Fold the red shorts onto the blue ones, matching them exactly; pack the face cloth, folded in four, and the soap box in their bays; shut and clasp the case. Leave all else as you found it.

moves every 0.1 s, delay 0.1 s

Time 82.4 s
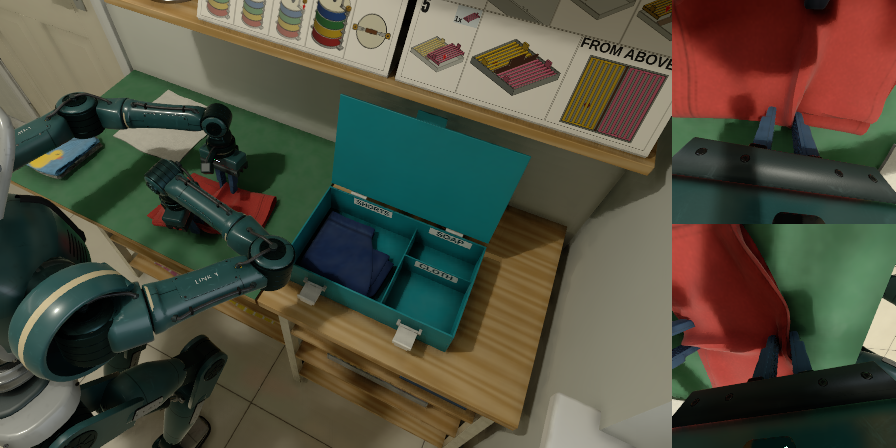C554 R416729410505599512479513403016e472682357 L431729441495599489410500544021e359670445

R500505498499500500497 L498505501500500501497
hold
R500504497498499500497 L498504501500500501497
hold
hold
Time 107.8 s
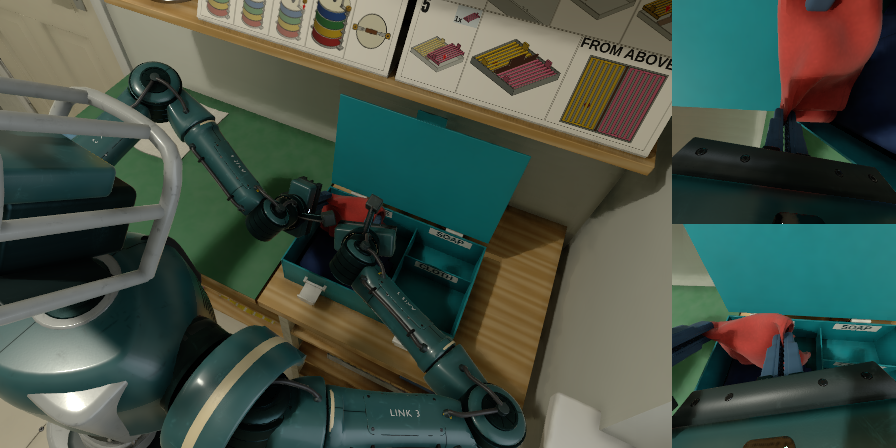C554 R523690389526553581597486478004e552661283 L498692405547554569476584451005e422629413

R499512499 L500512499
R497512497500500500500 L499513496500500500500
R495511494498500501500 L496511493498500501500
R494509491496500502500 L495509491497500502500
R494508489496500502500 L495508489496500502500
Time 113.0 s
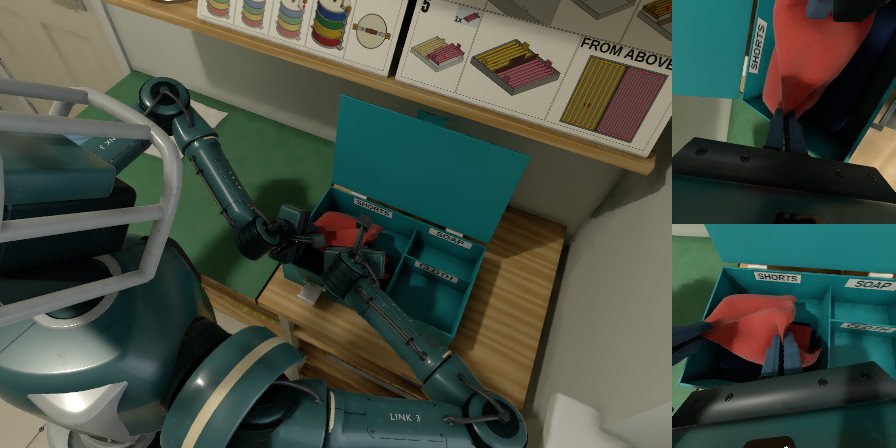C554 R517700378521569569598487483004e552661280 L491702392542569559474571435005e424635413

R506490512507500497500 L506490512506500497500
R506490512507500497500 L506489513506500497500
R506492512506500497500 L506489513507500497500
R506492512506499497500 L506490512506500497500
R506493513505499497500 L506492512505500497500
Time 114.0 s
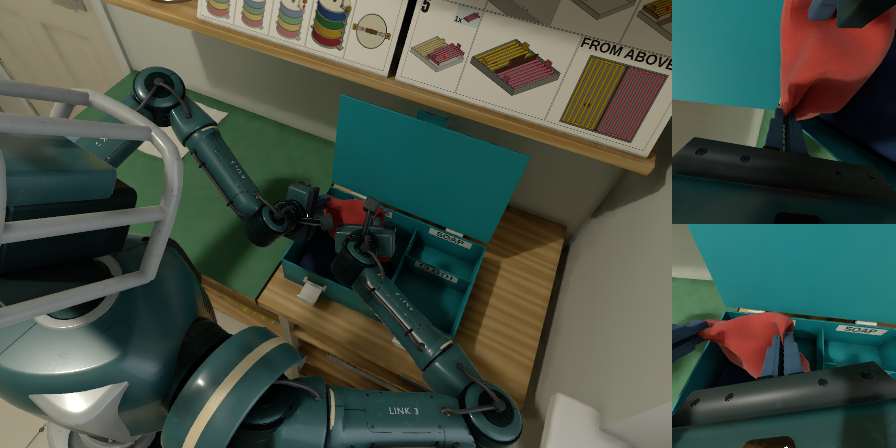C554 R524693391525553581597482481004e552662284 L497694405548553570481584449004e423631413

R505496509502500499500 L505496510503500499500
R504497507502500499500 L505496507
R502498505502500499500 L503497505501500499500e501496499
L502499503501500499500
R500500500
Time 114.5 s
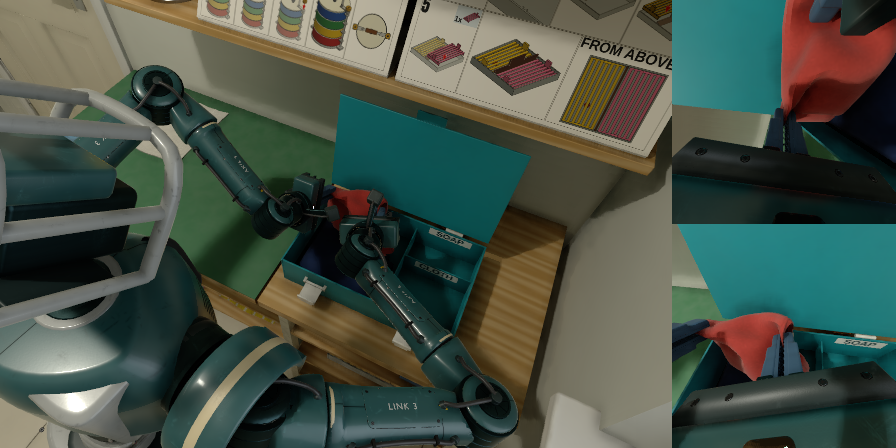C554 R526691396527550583596481480004e551662287 L500692410549550572482586453004e422629413

hold
hold
hold
hold
hold
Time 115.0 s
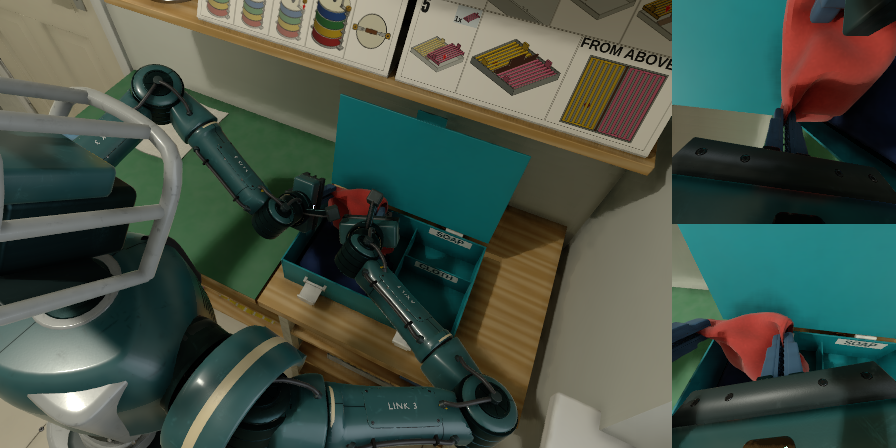C554 R526691396527550583596481480004e552662286 L500692410549549572482586453004e422630413

hold
hold
hold
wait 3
R501502501 L499502500
R501504501 L498504500
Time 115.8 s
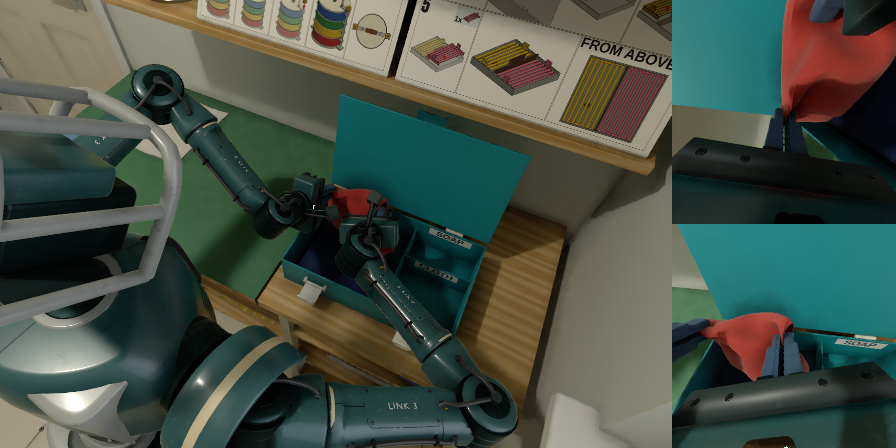C554 R526692396527550583596481480004e551662286 L500692410549549572482586453004e422630413

R501506501 L497506500
R501507501499500500500 L497508499
R500508499 L496509497500500501500
R498509495499500500500 L496509495499500501500
R497509491498500500500 L495509492498500501500
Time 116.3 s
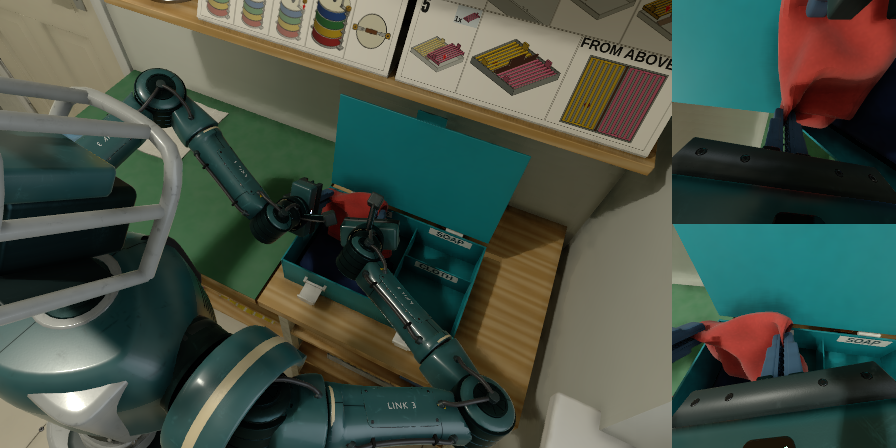C554 R526696395527551582596481480004e551664286 L498696409548550572482586452004e423632413

R496508490498500501500 L495509490498500501500
R496507490498500501500 L495508490498500501500
R496507491498500501500 L495508489498500501500
R495508491497500501500 L494508489498500501500
R494509490497500501500e501498498 L494508489497500501500
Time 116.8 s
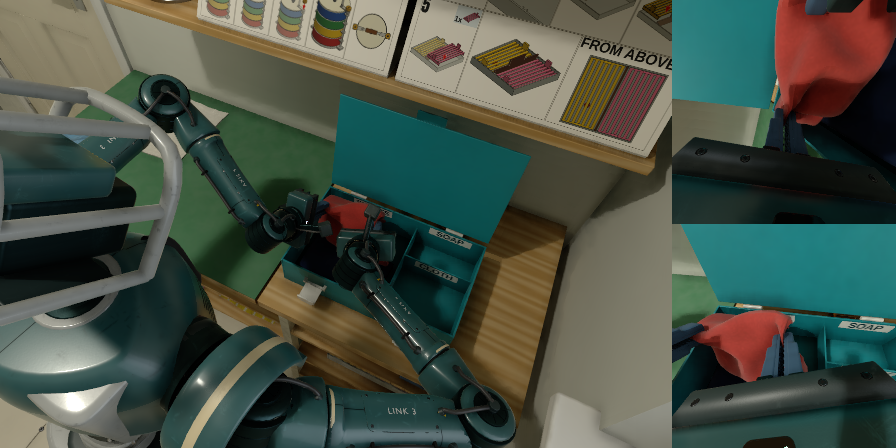C554 R524700390526555580597482481004e551665283 L496701404548554569480584449004e424635413

R494508490497500501500 L494508490497500502500e502501499
R495507490496500502500 L494508490497500502500
R495507490496500502500 L495508490497500502500
R496508490496500502500 L494509489496500502500
R496508490496500502500 L494509489496500502500
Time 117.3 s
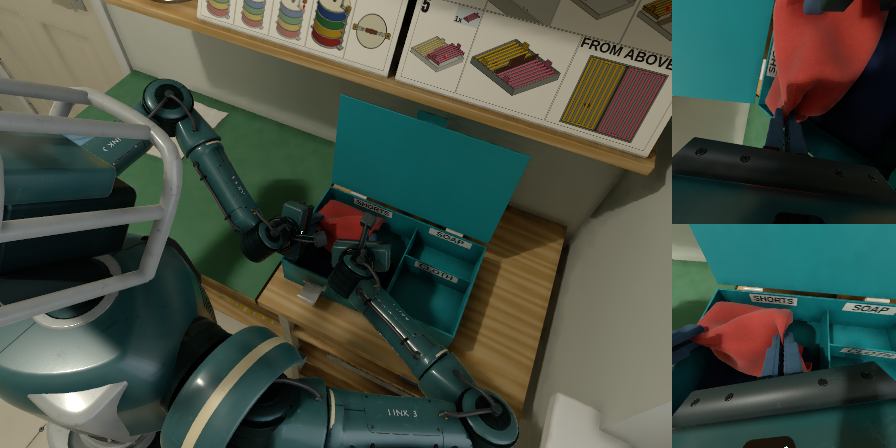C554 R521704385524560576597484482004e551664282 L493705398546560566477579444004e424637412

R495508489496500502500 L494508490496500502500
R495507489495500502500 L495508489495500502500
R495507489495500502500 L495509489495500502500
R495507490495500502500 L495509489495500503500
R495508490494500503500 L495508489494500503500
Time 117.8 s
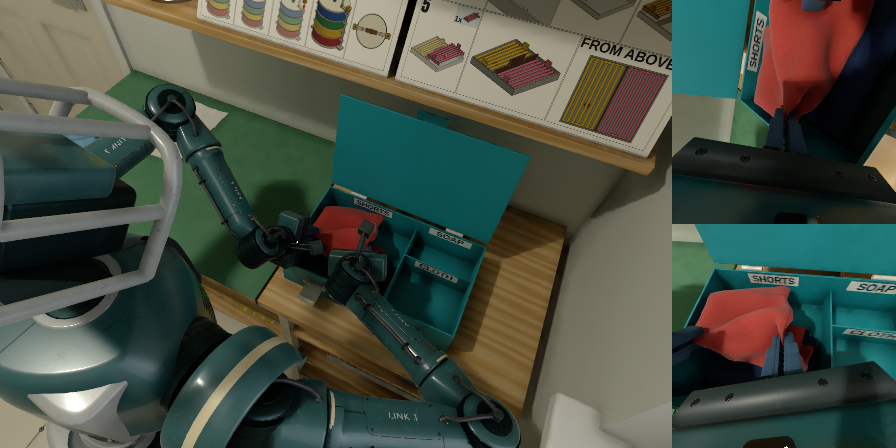C554 R519707380522567571598486483004e551663280 L490709393544566561475574438004e424640412

R495507490494500503500 L495507488494500503500
R495506490494500502500 L494507489494500503500
R495505491495500502500 L495507489495500503500e501501500
R495504492496499502500e501498499 L496505491496500502500
R497503494497500502500e501496499 L497503493497500502500
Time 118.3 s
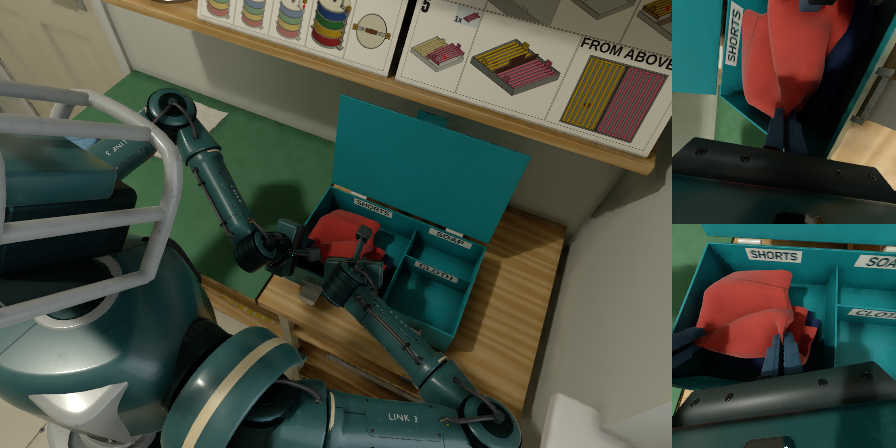C554 R516711375518574564598489484004e552663280 L487713387540574554471566431004e424642412

R498502496498500501500 L497502495497500501500
hold
hold
R500500499
hold
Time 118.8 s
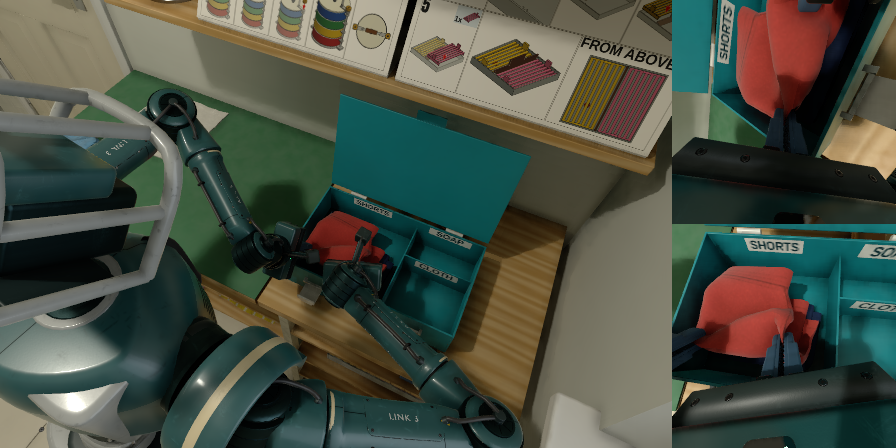C554 R515711373517576562598490485004e552662279 L487714385539576552470564429004e425642412

R501500500500500500540 L500500500500500500518
R503500500500500500540
R506499500500500500536
R507499500 L500499499
R507499499
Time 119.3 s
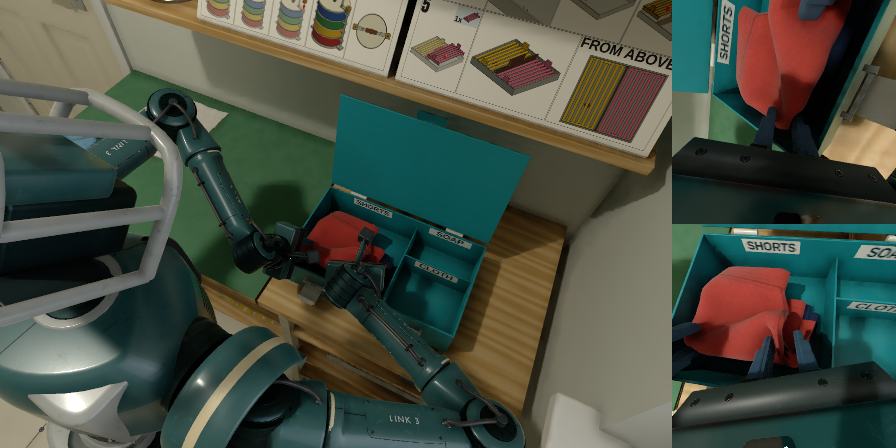C554 R517711373517576562598490485037e552662278 L487714385539576552470564429022e425642412

R508499499 L500499499
R508499499
hold
hold
hold
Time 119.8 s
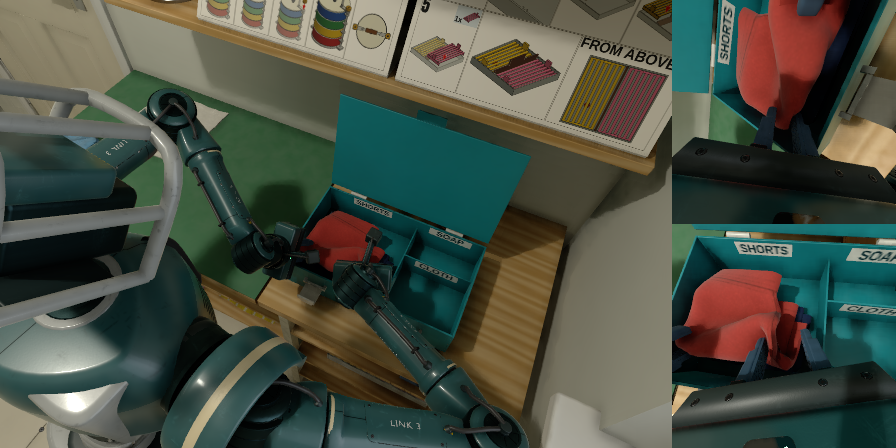C554 R520711372517576562598490485046e552660276 L487713385539576552470564429022e425642412

R502500498 L500498499
R504500496 L499497498
R506499494 L498495497
R508499492 L497494496
R511499491 L496492495
R513498489 L495490494
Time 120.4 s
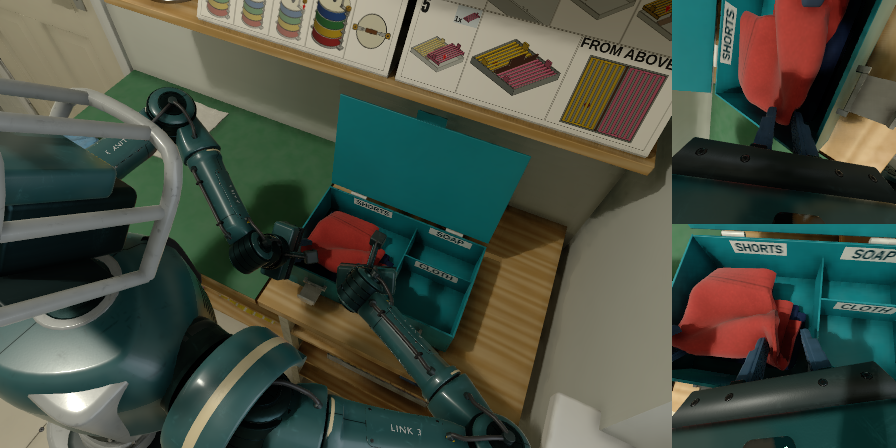C554 R523711370517576562598490485046e552659272 L486712384539576552470564429022e425641412

R512497489499500500500 L495488494499499501500
R510495490498500501500 L494486496498499501500
R507492492497501502500 L494485499496499502500
R505489493495502502500 L493485501494499504500
R503487494494502502500 L493486501492498505500
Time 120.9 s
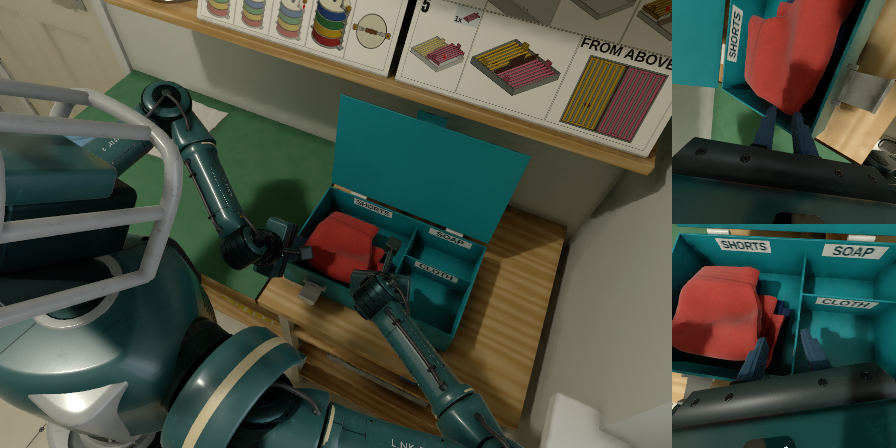C554 R528708364516579560598492484046e552654265 L483704381537579549470560426022e422637414

R502486494495502502500 L493486502492498505500
R502487494495502502500 L493486502492498504500
R501488494494501502500 L493486502492498504500
R501487496494501503500 L494486502492498504500
R502486496494501503500 L494485503491498504500
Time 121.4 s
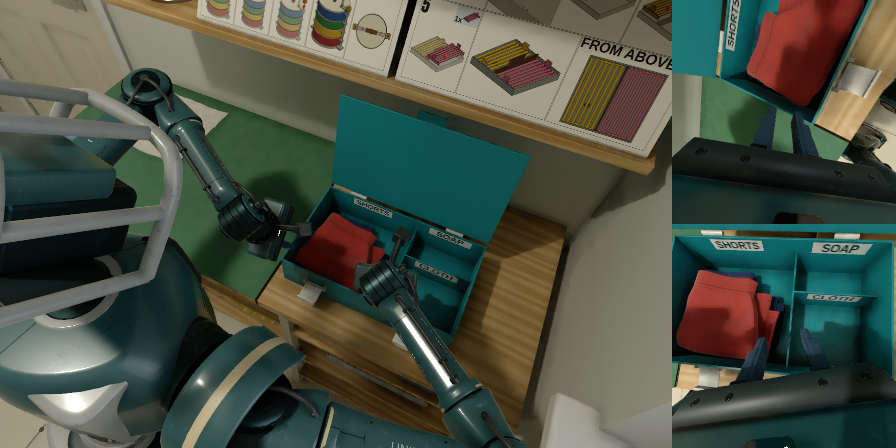C554 R530701361515584552598493482046e553651265 L479697382529587539468547418022e416634417

R504486497492501503500 L494486505491497502500
R505485498491500504500 L494487507491496500500
R505485498491500505500 L494487507491496500500
R505485497491500504500 L495487506491496500500
R505486498491500504500 L495487506492495500500
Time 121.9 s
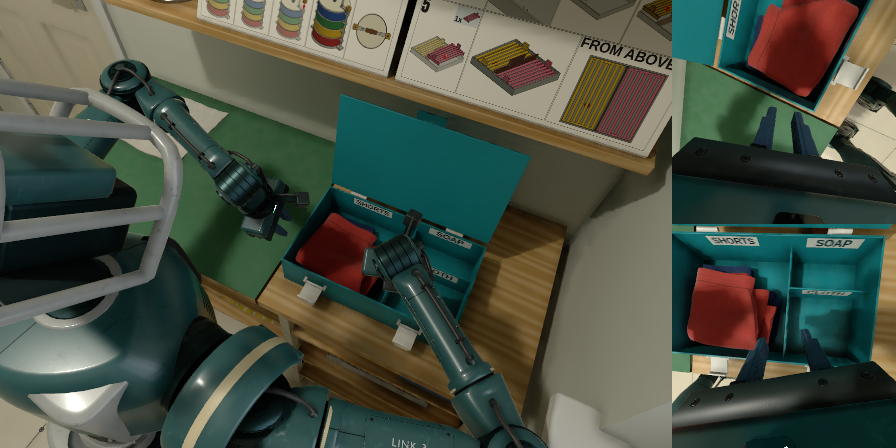C554 R532693360509592538598498482046e554647269 L475689385525594524472530409022e404632421

R505486499492500504500 L495487507492495500500
R504487499493500504500e502492511 L496488506492496499500e484496503
R503489498493500503500 L496490505493497499500
R502491499495500503500 L497492504495498500500
R502494500496500502500 L498495502497499500500
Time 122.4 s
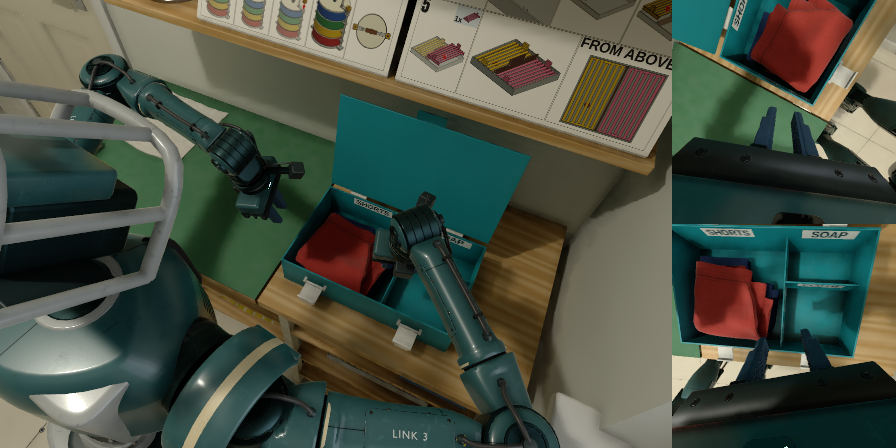C554 R534687359503597525598501482046e555644274 L473683388524596513479519404022e398631422

R502497499 L500498501498499500500
hold
L500500500
hold
hold
hold
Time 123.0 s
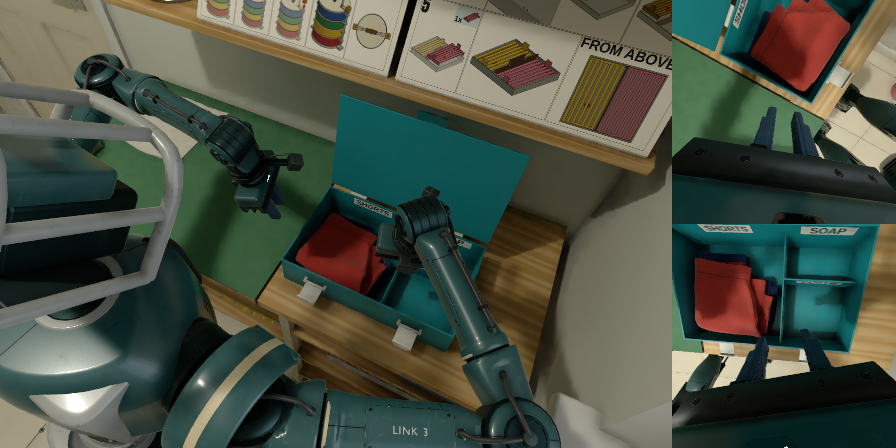C554 R534685359501598522598503482046e555644275 L473682388524597510481515403022e396631423

R498501500500498500504
R496503499499495499500
R493504498498492498500
R491505498497489498500
R489505498497486498500
R487506497496484497500
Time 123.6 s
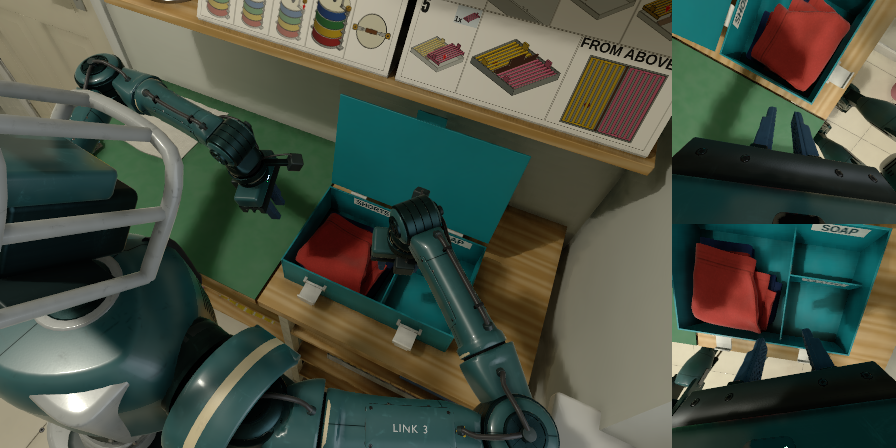C554 R531687358501598519600500495050e555644277 L473682388524597510481515403022e396631423

R486507496496483497500
R486508496496483497500
R487508496496483497500
R487507496496483497500
R487506496496483497500
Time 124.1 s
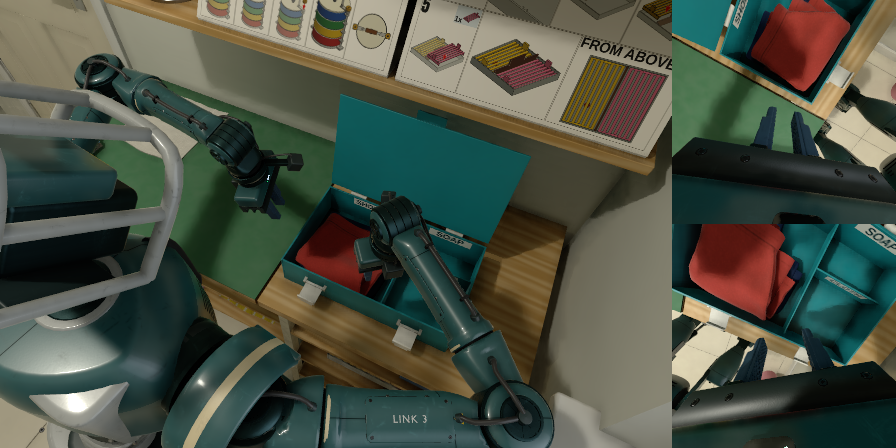C554 R524690356502599513596495527050e555645282 L473682388524597510481515403022e396631423

R487507496496484497500
R487508497497483497500
R488509497497483498500
R488510497497483500500e500500505
R488511498497483501500
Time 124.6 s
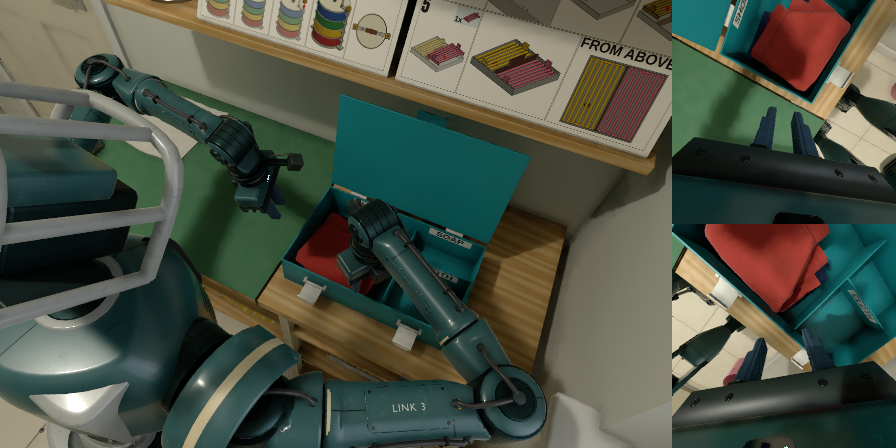C554 R517695354504600507583493555050e555647287 L473682388524597510480515403022e396631423

R489512498498482501500
R489513498498482500500
R488512498498483500500
R488511498497483501500
R490510498498485501500
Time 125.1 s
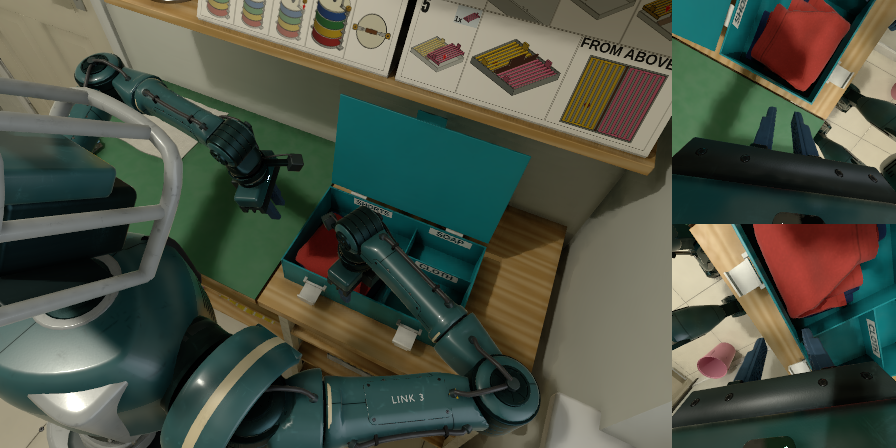C554 R511701353501600503561497579050e554649290 L473682388524597510480515403022e396630423

R492509499498487500500
R493507499499490500500
R495505500499493500500
hold
hold
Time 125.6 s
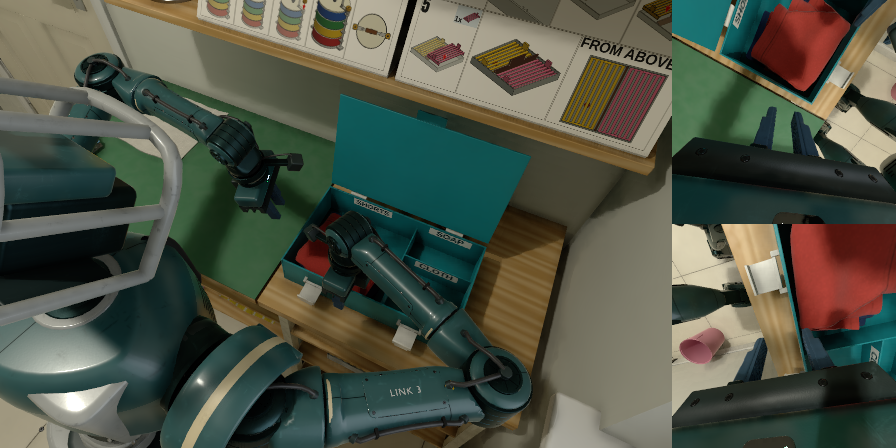C554 R507705352500600501545499589050e553651292 L473682388524597510480515403022e396630423

hold
R500501500
R500504500
R499506500
R500506501
R500505502
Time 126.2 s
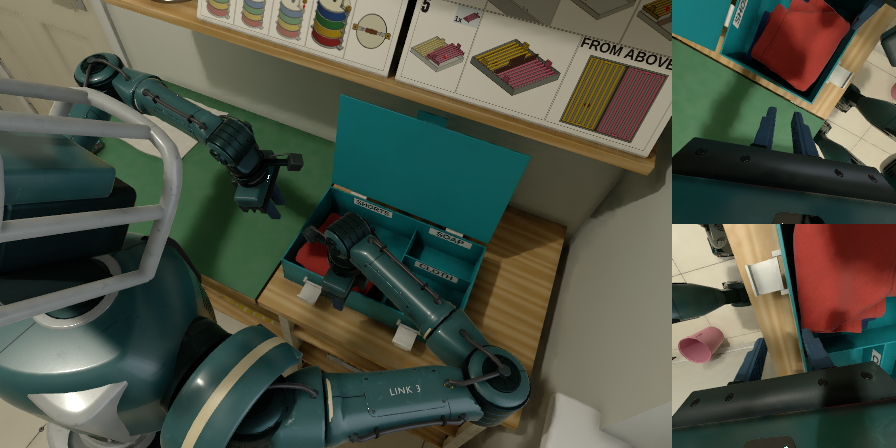C554 R507707352500600500545500589050e553652293 L473682388524597510481515403022e396630423

R500506501
R500506500
R501506500
R501505500
R500506500
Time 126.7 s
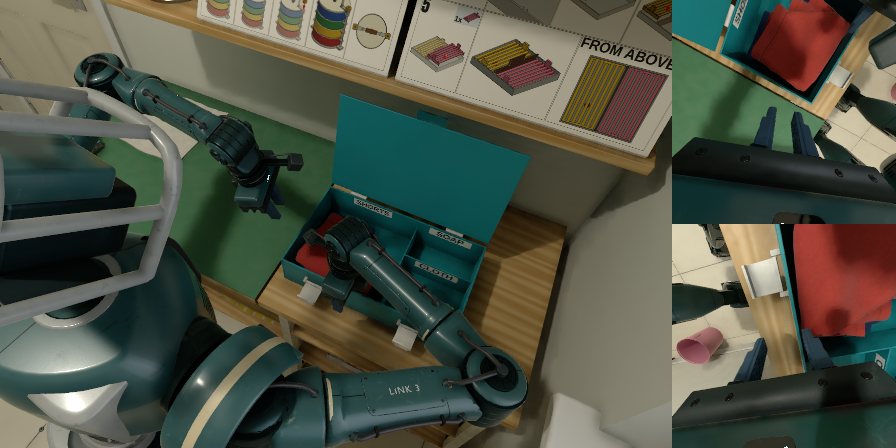C554 R507710353500600501545500589050e553653293 L473682388524597510481515403022e396630423

R500506500
R500506500
R500505500
R500505501
R500505501
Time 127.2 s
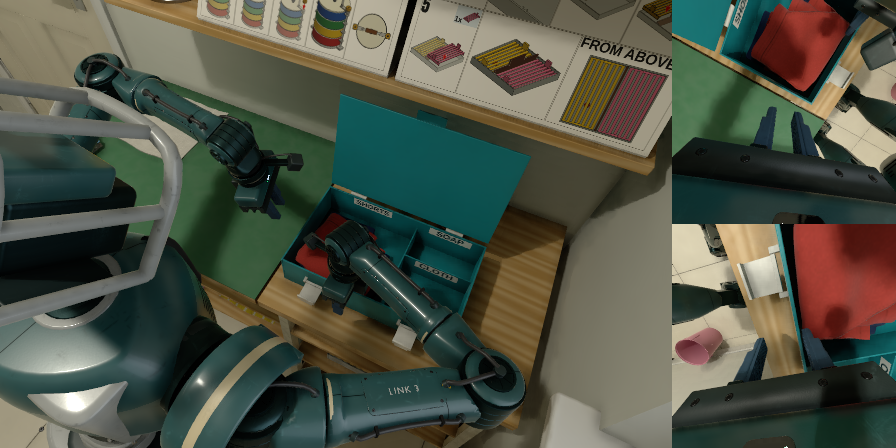C554 R507713353500600501545500589050e553654293 L473682388524597510480515403022e396630423

R500506500
R500506500
R500505500
R499505500
R499505500
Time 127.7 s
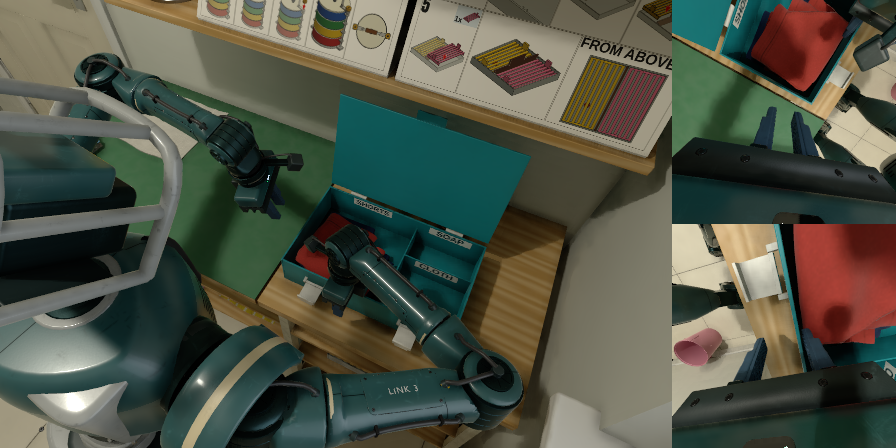C554 R507715353500600500545500589050e553656293 L473682388524597510480515403022e396630423

R500506500
R500506499
R500506499
R500506500
R500506500
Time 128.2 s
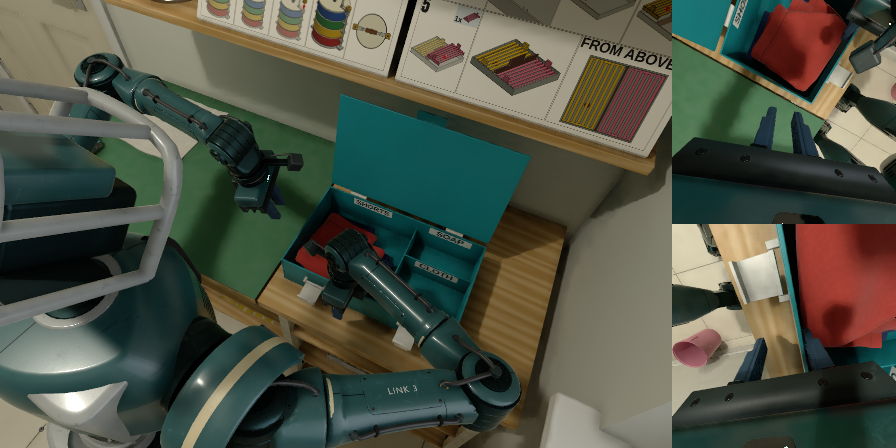C554 R507719353500600501545500589050e552657293 L473682388524597510480515403022e396630423

R500505500
R500505500
hold
hold
hold
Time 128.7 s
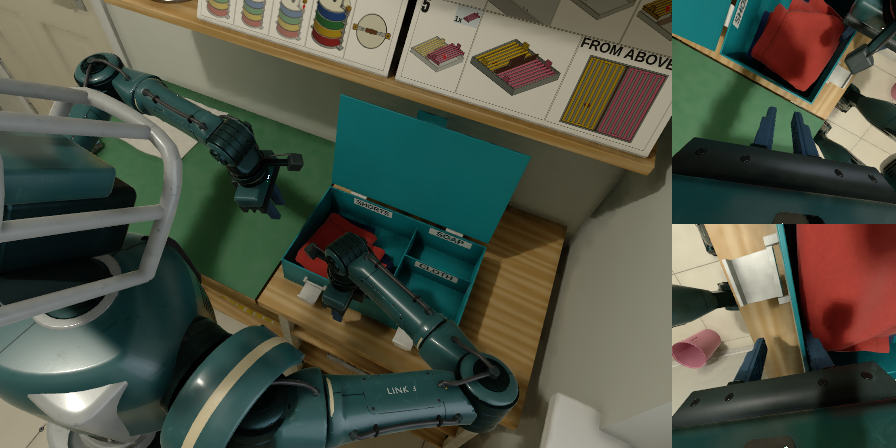C554 R507721353500600500545500589050e552658293 L473682388524597510481515403022e396630423

R500500501
R501500503
R502500505
R502500505
R502500504499499500500
R503500504
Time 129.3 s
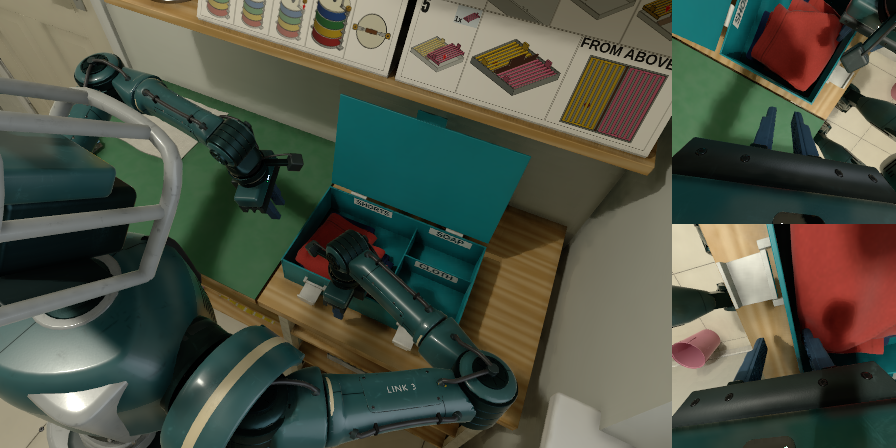C554 R508721354500600500545500590050e552658294 L473682388524597510480515403022e396630423

R503501505500500500500
R502501505
R502501505
R502501505
R502501505
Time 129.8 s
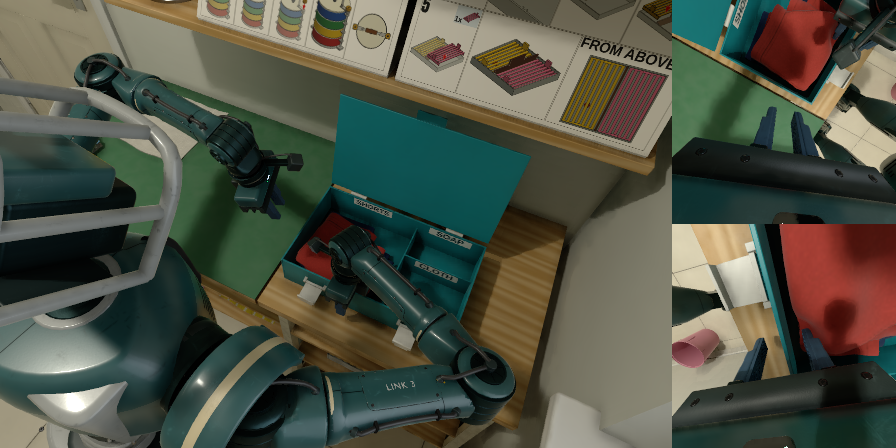C554 R509721356500600500544500590050e552658295 L473682388524597510480515403022e396630423

hold
R501500501
hold
hold
R500499500
R500497501e501495502
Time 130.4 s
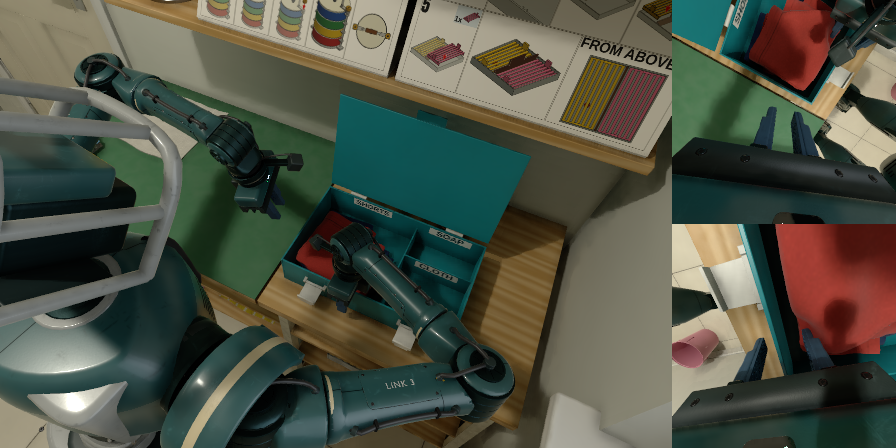C554 R509721358500600500544500590050e551658296 L473682388524597510480515403022e396630423

R500494501
R500491500
R500489499
R500488499
R500487499
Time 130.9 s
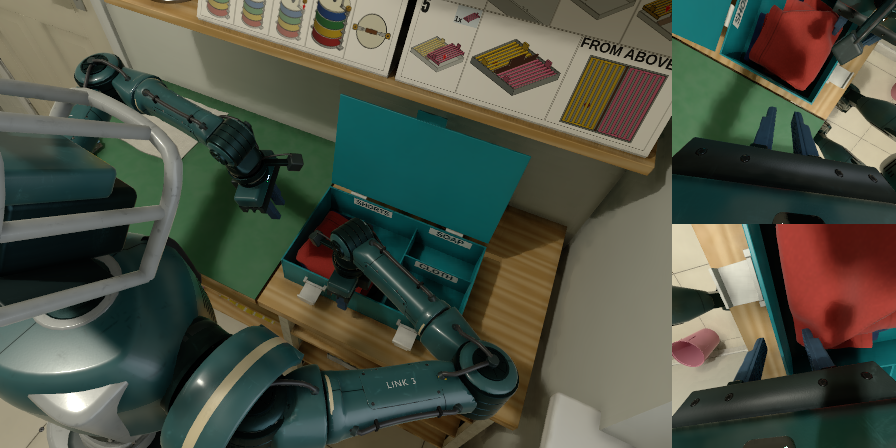C554 R510717358500600500544500590050e552656296 L473682388524597510481515403022e396630423

R500487498
R499491496
R497495494
R496498492
R496499491
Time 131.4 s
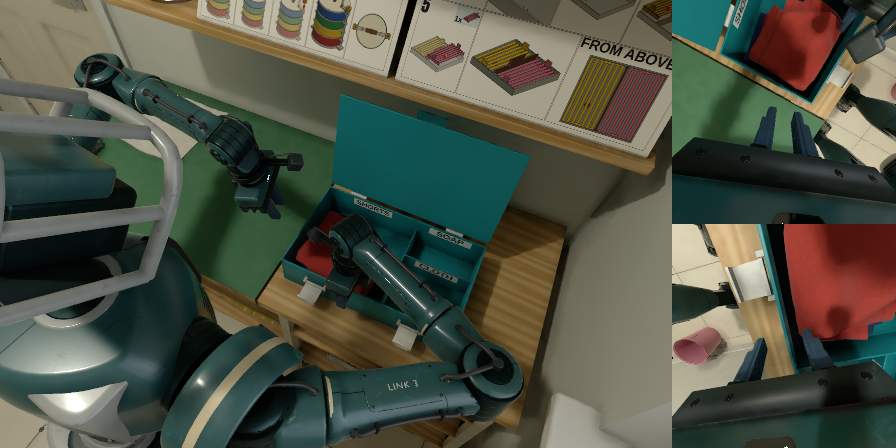C554 R509712355500600500544500590050e553654295 L473682388524597510480515403022e396630423

R497500492
R498500495
hold
hold
hold
R500502500
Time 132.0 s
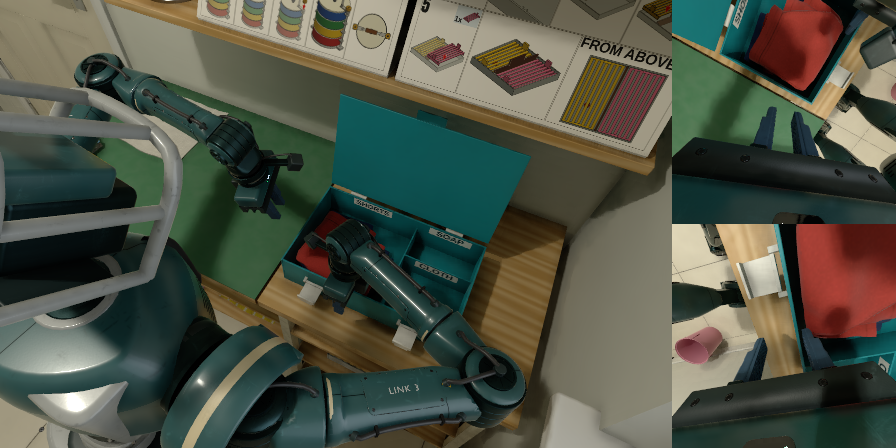C554 R508712353500600500544500590050e553654293 L473682388524597510481515403022e396631423

R500504500
R500505500
R500505500
R499506500
R499506500
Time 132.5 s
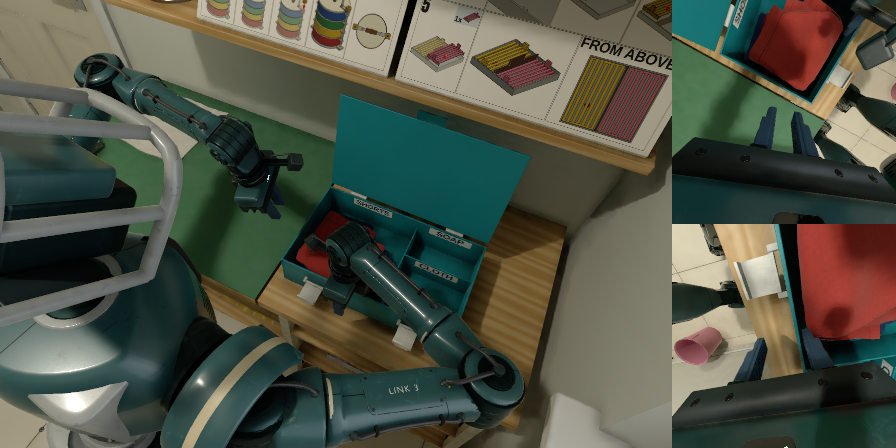C554 R508714353500600500544500590050e553655293 L473682388524597510481515403022e396630423

R500506500
R500506500
R500506500
R500506500
R500506500
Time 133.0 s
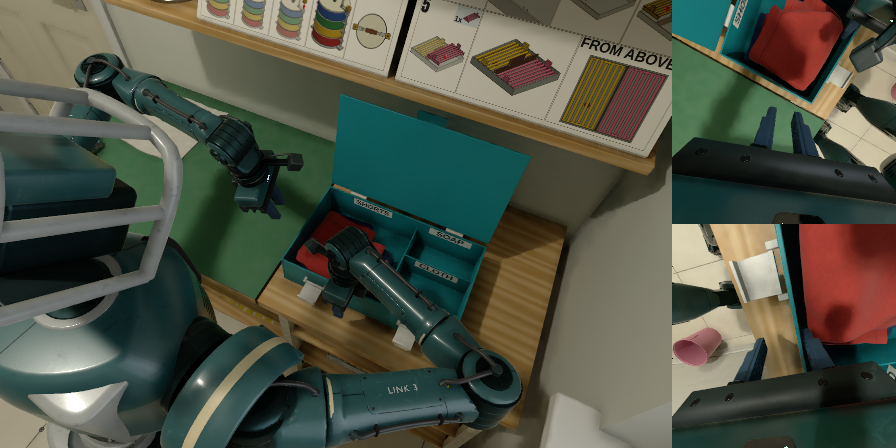C554 R508717353500600500544500590050e552656293 L473682388524597510480515403022e396630423

R500506500
R500506500
R499506499
R499506499
R499506500
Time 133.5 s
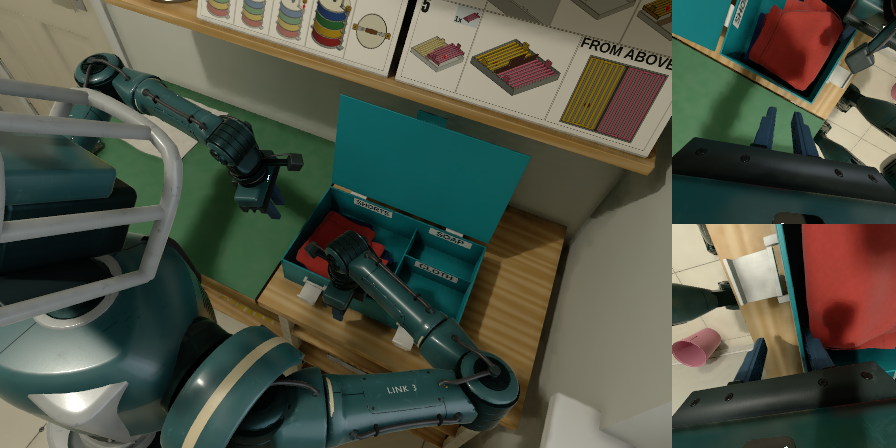C554 R507721353500600500544500590050e552658293 L473682388524597510480515403022e396630423

R500505500
R500503500
hold
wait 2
R501500502
R501499503
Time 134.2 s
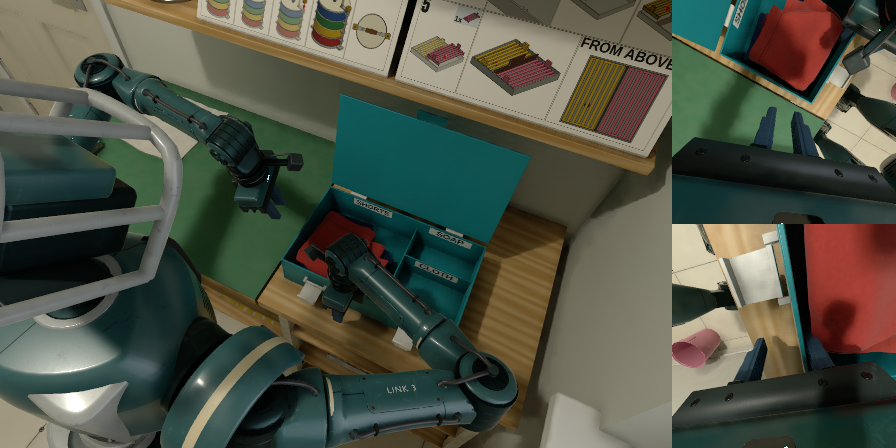C554 R507722353500600500544500590050e552658293 L473682388524597510480515403022e396630423

R502499504
R502500504
R503500505
R502499505501500500500
R502499504
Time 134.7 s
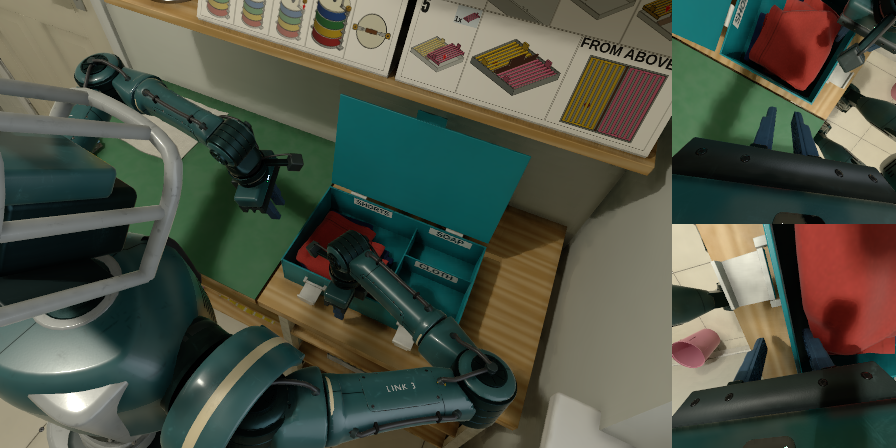C554 R508722355500600500544500590050e552658294 L473682388524597510481515403022e396630423

R502499504
hold
hold
hold
R500496500500500499496
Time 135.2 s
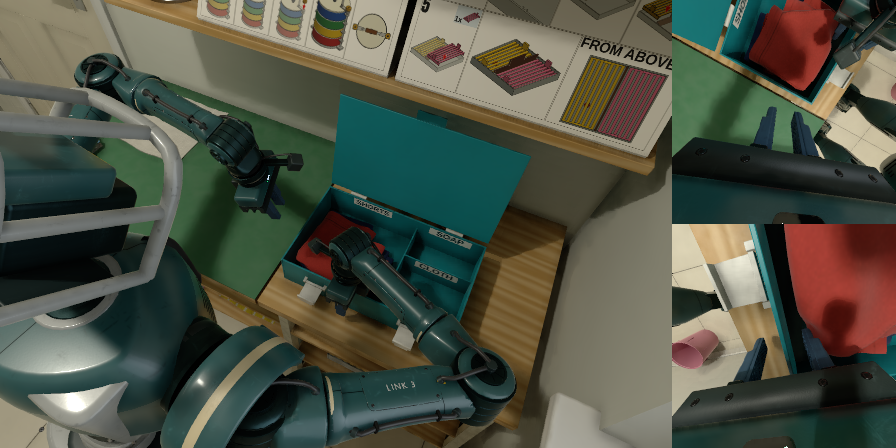C554 R509722356500600501544499590050e552658295 L473682388524597510480515403022e396630423

R499491499
R499485498
R499481497
R500476497
R501473498499501500500e503485501
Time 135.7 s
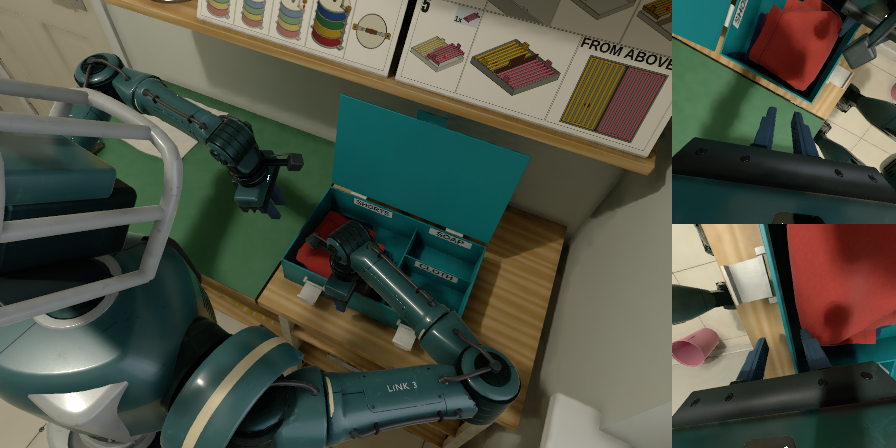C554 R508715355501600501544499590046e552656295 L473682388524597510480515403022e396630423

R501471500
R501473501500502500500
R503482504501507500500
R506492506501514500500
R507497508501517500500
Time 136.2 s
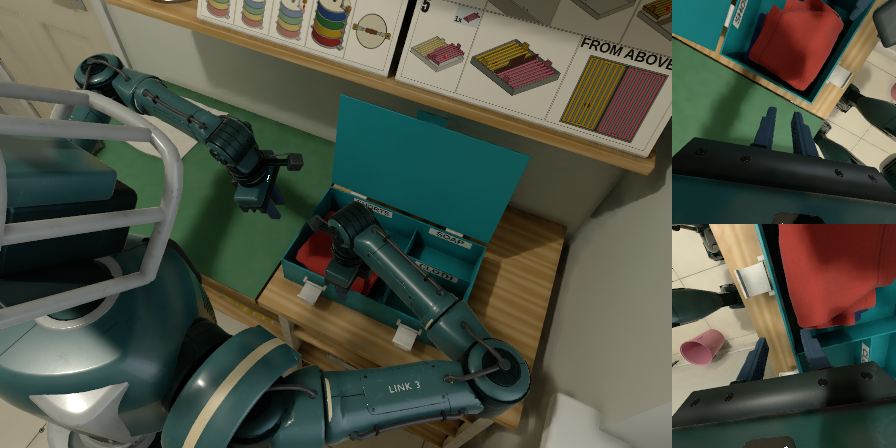C554 R510702356501600501554498584046e553649295 L473682388524596510481515403022e396631423

R508498509501518500500
R508498509502517500500
R508497508502517500500
R508497508502518500500
R508497508502518500500
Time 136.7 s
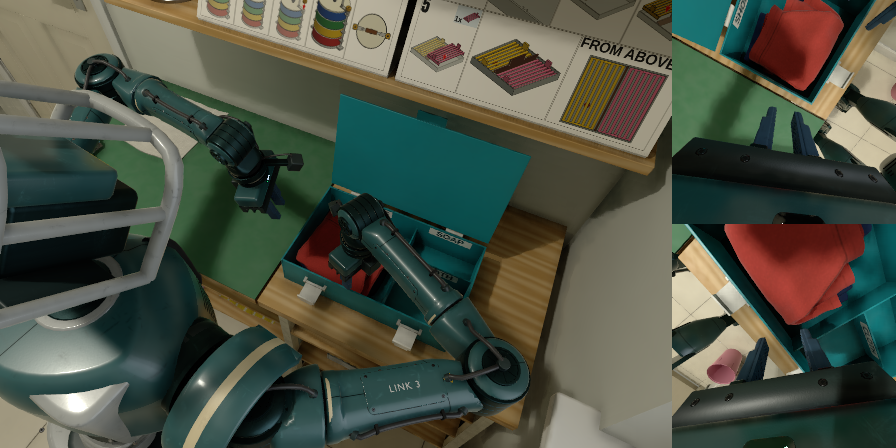C554 R514701361502600504578496562046e553650295 L473682388524597510480515403022e396631423

R508497508502517500500
R508497507501517500500
R508497507501518500500
R507498508502518499500
R507501509502517500500e499498503
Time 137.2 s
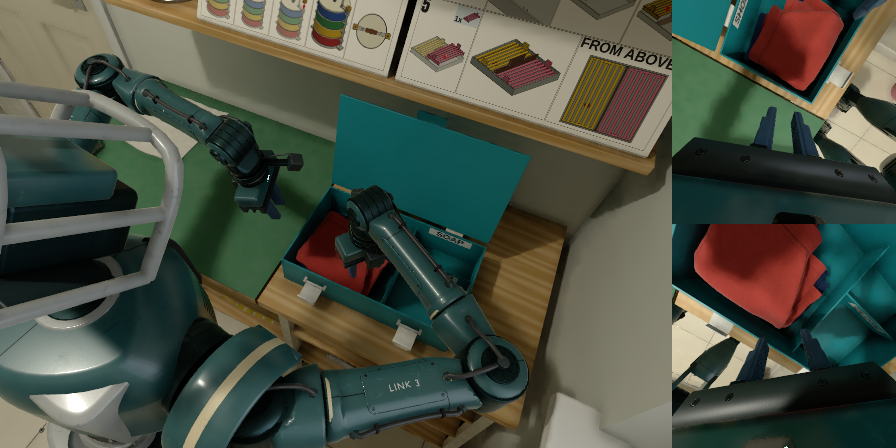C554 R518699365504600506594495534046e553650296 L473682388524597510480515403022e396631423

R507504510502517501500e499499503
R508506511502517501500
R508506511502517501500
R507505511502517501500
R507505510502518501500
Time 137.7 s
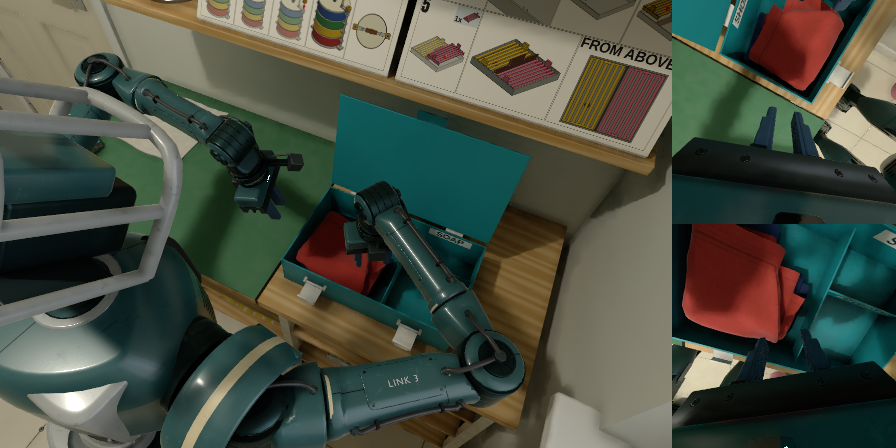C554 R522702371504600508600496503046e552651299 L473682388524597510480515403022e396630423

R508505510503518500500
R508506510503517500500
R507506510502517501500
R507505510502517501500
R506505509502515501500
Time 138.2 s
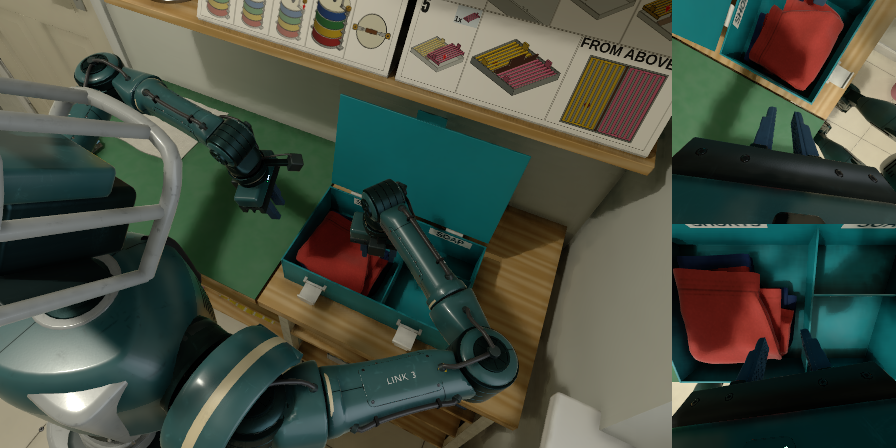C554 R526705376506599510596498470046e551653301 L473682388524597510481515403022e396630423

R505504508502513501500
R504503506502510500500
R503502504501507500500
R502502502
hold
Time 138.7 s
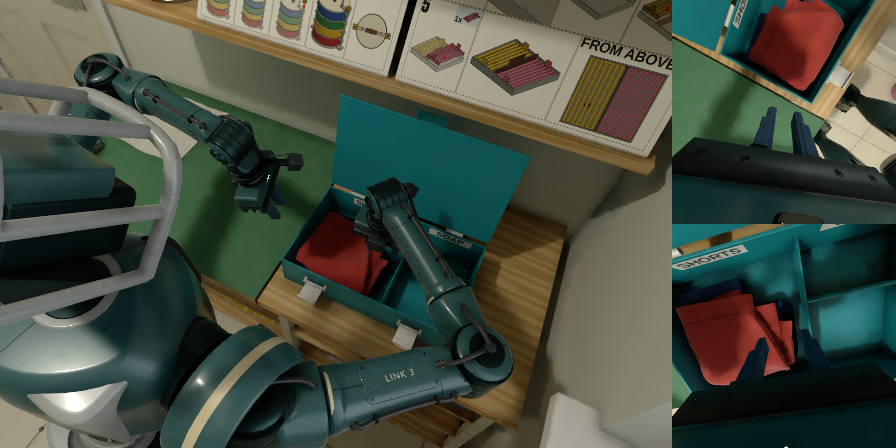C554 R528706379506599511589499455046e551654302 L473682388524597510481515403022e396630423

hold
hold
R502517499501500500489
R504531498e500509495
R503525498
hold
